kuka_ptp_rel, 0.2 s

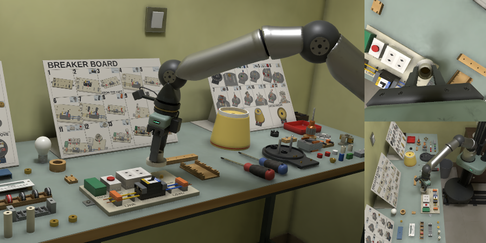R joints 1 50 -9 66 7 58 5, 720 -66 71, 12 -3 -99, -24 -97 0, 35. Torso joints 446. Camera 601 1122 500, 5 -96 -27, -99 -7 9

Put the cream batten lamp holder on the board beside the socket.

PTP_REL {A1 -0.69, A2 -1.70, A3 0.86, A4 3.91, A5 -0.90, A6 -2.20, A7 -3.00}
GRIP(0.4)
